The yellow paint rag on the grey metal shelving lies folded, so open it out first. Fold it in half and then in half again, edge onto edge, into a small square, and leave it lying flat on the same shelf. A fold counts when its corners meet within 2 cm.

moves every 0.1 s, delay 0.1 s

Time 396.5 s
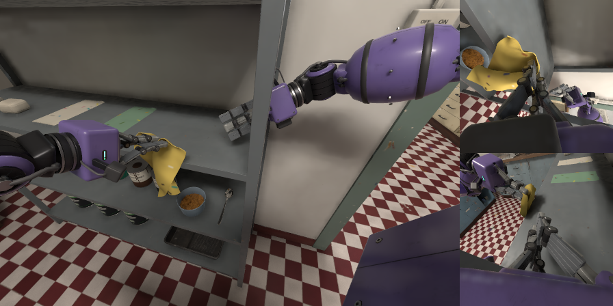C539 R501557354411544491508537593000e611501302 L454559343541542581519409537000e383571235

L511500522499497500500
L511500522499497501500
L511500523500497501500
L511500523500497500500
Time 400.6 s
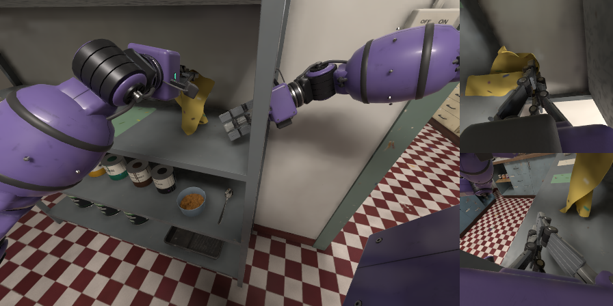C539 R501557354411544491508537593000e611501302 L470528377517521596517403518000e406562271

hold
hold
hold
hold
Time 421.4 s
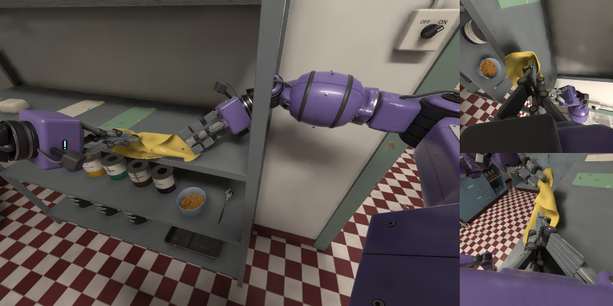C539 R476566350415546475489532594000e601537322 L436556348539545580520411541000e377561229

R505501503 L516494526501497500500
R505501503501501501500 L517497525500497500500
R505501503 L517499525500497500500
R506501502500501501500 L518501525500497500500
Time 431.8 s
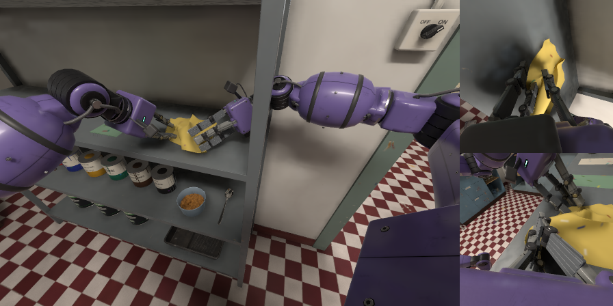C539 R480566352413544477490531594000e604536320 L448568371525569567537429560024e393554261

L485500505
L485500506
L486501506
L487501507
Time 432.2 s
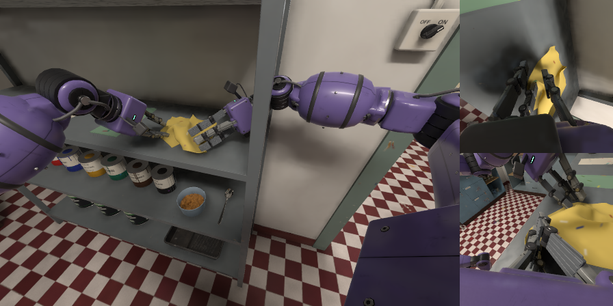C539 R480566352413544477490531594000e604536320 L442568373526569567537429560024e392554260

L487500507
L488500506
L493501503
L497501501
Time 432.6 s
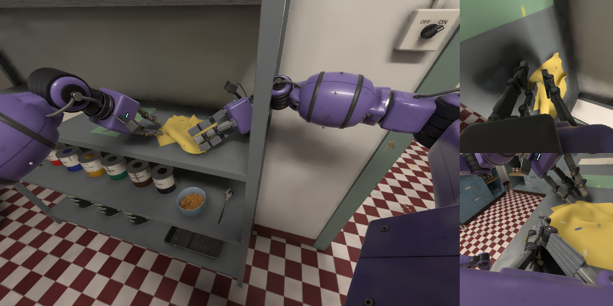C539 R480566352413544477490531594000e604536320 L438568375526569567537429560024e392553260

hold
hold
hold
hold
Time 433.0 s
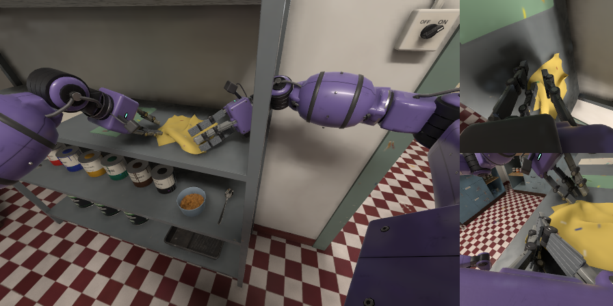C539 R480566352413544477490531594000e604536320 L437568375525569567537429560024e392553260

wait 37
L502493496
L504487491
L508487487
L512494484
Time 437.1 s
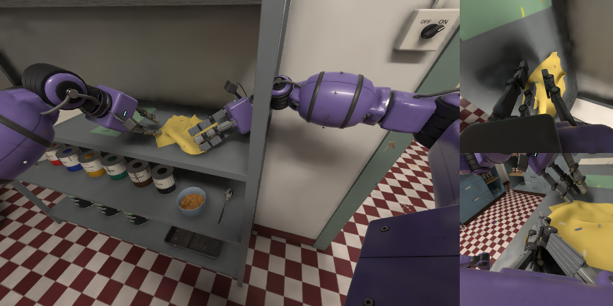C539 R480566352413544477490531594000e604536320 L439565372525569568537429560026e390552258

L514499482
L514501482
L511505487
L507509494
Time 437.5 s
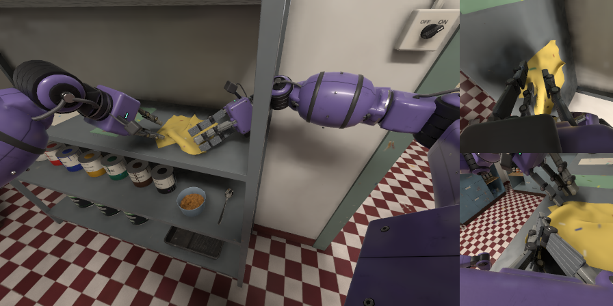C539 R480566352413544477490531594000e604536320 L444564365525569568537428559026e388553255

L503510498
L501507500
L500505500
L500505500
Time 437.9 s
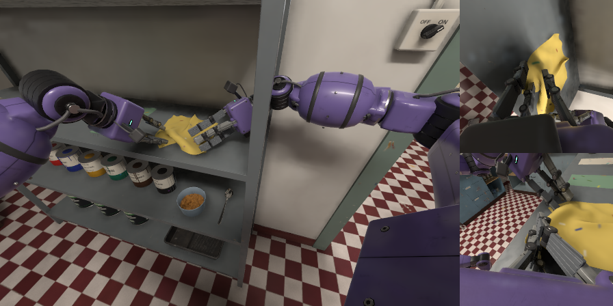C539 R480566352413544477490531594000e604536320 L446567364525569568537429560025e388554255

L496504501
L492502502
L490500502
L489500502
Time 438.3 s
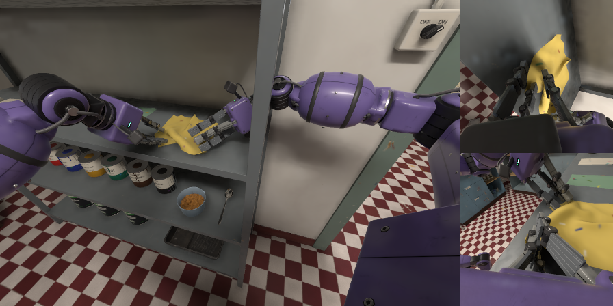C539 R480566352413544477490531594000e604536320 L444568364525569567537429560024e388554254

L489501502
L489501502
L490501502
L490501502
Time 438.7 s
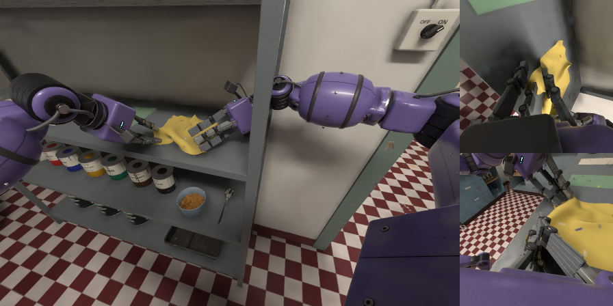C539 R480566352413544477490531594000e604536320 L439568365525569567537429560024e387554252

L490501502
L489500502
L490500502
L491501502
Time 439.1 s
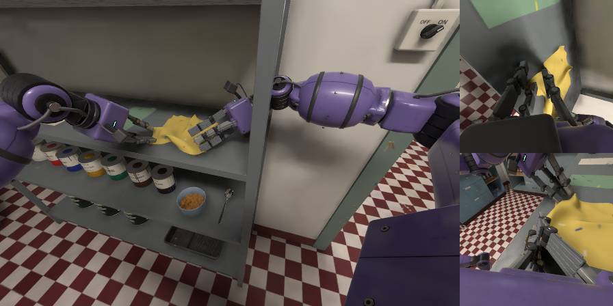C539 R480566352413544477490531594000e604536320 L434568365525569567537429560025e386554251

L494501501
hold
hold
hold
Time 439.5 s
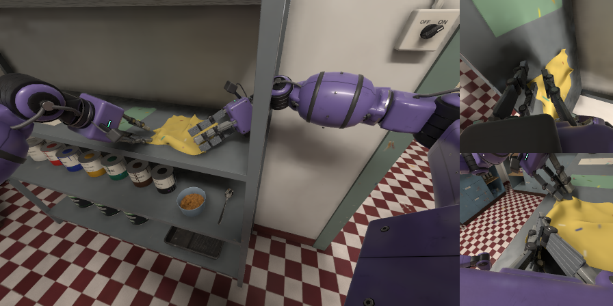C539 R480566352413544477490531594000e604536320 L432568366525569567537429560024e385554251

hold
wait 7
R500492504501501500500 L500501501
R500483509501503500500
R501482517500508500500
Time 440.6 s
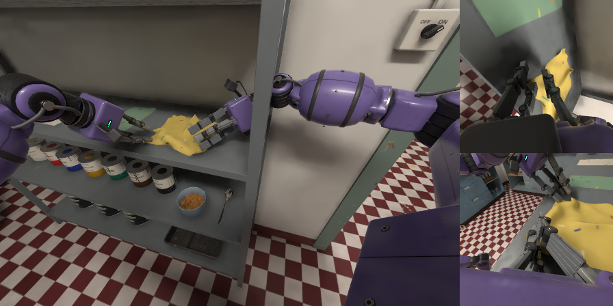C539 R480562354413544479492531595000e604534319 L432568366525569567537429560024e385554251

R503489525500512500500 L500501500
R505493530500514500500
R505495532500515500500
R505497533500514501500e501490498 Le500500500
